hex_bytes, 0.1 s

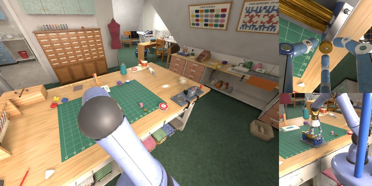R -205 579 423, 0 100 0, 53 0 -85, 35, tips 0 -25 147, 22 13 147, -22 12 146. Camera 690, 0 60 80, 100 0 0

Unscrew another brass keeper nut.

800800800800800800CDC80081A8007E67F380081A7F3800
